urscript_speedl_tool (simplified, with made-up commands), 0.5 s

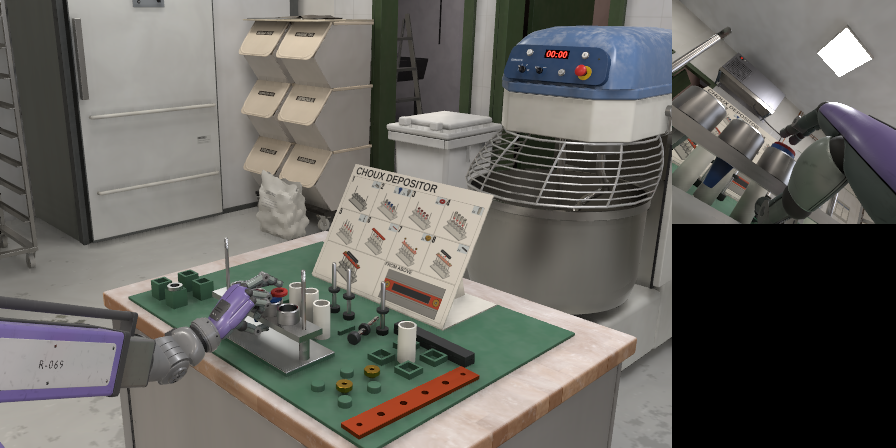R -132 551 1243, 73 34 59, 26 -94 21, 75, tips 14 2 122, 24 93 122, 7 93 123, -9 31 79, -18 32 70. Base. Camera 1550, 0 30 95, 100 0 0

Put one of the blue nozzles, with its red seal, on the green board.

speedl(in_tool([0.000, 0.015, -0.022, 0.69, 0.00, 0.00]), a=5)
rq_move(48)
set_thumb([0.000, 0.000, 0.000])
set_index([0.000, 0.000, 0.000])
set_middle([0.000, 0.000, 0.000])
set_ring([0.000, 0.000, 0.000])
set_little([0.000, 0.000, 0.000])
set_base([0.000, 0.000, 0.000])
